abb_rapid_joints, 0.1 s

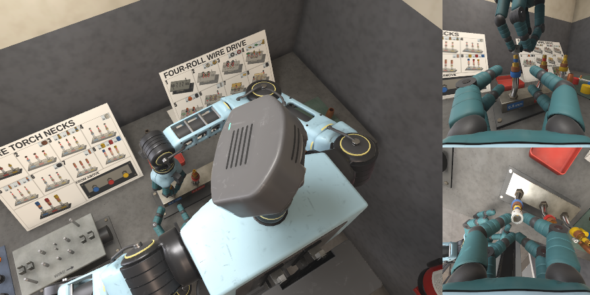R joints 77 -4 -86 92 -103 95 -20, 336 119 182, 0 0 -100, 42 -91 0, 13, tips 18 -13 130, 19 16 130, -19 4 130, -19 -7 130. L joints 29 56 -121 112 -101 -91 -141, 290 151 120, 90 -38 22, -39 -92 0, 42, tips 19 29 131, 19 -30 132, -19 -29 131, -19 29 131. Torso joints 779. Base. Camera -88 165 1079, 45 -23 -86, -49 -87 -2
T_ROB_R: MoveAbsJ [77.0,-4.3,-86.5,92.0,-103.1,94.9,-19.7], vmax, fine, tool0;
T_ROB_R: g_MoveTo 12.8;
T_ROB_R: Set_thumb [18.5,-12.8,130.5];
T_ROB_R: Set_index [18.6,16.2,130.5];
T_ROB_R: Set_middle [-18.6,4.0,129.8];
T_ROB_R: Set_ring [-18.6,-7.2,130.0];
T_ROB_L: MoveAbsJ [29.3,55.5,-120.6,111.8,-101.3,-91.3,-140.9], vmax, fine, tool0;
T_ROB_L: g_MoveTo 42.2;
T_ROB_L: Set_thumb [18.6,28.8,131.1];
T_ROB_L: Set_index [18.6,-29.6,131.5];
T_ROB_L: Set_middle [-18.6,-28.6,131.4];
T_ROB_L: Set_ring [-18.6,28.9,131.1];
Set_torso [778.6];
Set_base [0.0,0.0,0.0];

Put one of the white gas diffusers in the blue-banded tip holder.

T_ROB_R: MoveAbsJ [76.8,-4.0,-86.7,92.3,-103.3,94.6,-19.8], vmax, fine, tool0;
T_ROB_R: g_MoveTo 0.0;
T_ROB_R: Set_thumb [18.4,-4.6,127.8];
T_ROB_R: Set_index [18.6,1.4,124.6];
T_ROB_R: Set_middle [-18.6,-7.5,124.2];
T_ROB_R: Set_ring [-18.6,5.1,123.9];
T_ROB_L: g_MoveTo 41.9;
T_ROB_L: Set_index [18.6,-29.2,131.5];
T_ROB_L: Set_middle [-18.6,-28.4,131.1];
T_ROB_L: Set_ring [-18.6,29.2,131.1];
Set_base [-0.1,0.0,0.0];
